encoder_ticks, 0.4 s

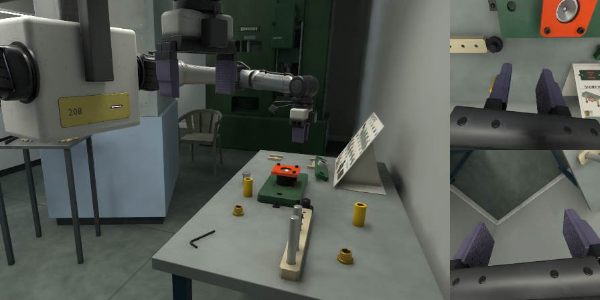R joints 107 33 -87 99 106 -100 86, 503 -125 1258, 0 0 -100, 30 96 0, 94. L joints 77 78 -81 98 86 -87 20, 462 518 1055, 0 1 -100, -1 100 1, 35. Torso joints 411. Base. Camera 791 -517 1288, -50 82 -26, 85 52 1
3264,2420,1061,3177,3255,912,3021,94,2923,2938,1126,3159,3032,1060,2278,35,411,0,0,2048

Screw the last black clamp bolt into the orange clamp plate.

3264,2421,1061,3177,3255,913,3021,94,2935,2827,1109,3193,3014,1054,2422,35,411,0,0,2048
